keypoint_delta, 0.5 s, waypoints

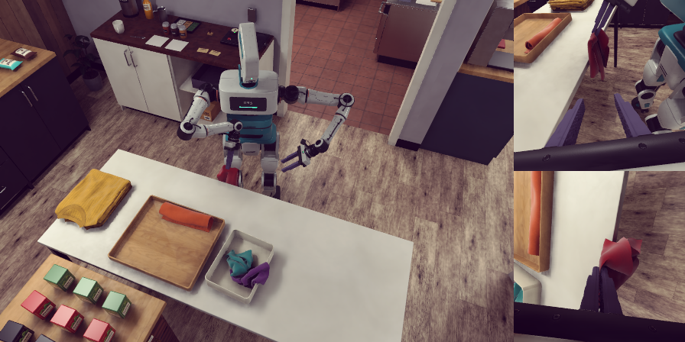R -179 1611 1368, -20 84 -50, 31 54 79, 3. L 150 1584 1353, -77 64 0, 0 0 100, 57. Base. Camera 1721, 0 77 64, 100 1 0

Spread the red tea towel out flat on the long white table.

R502531505495484482491483472 L500500499501499502499499502 B500500500
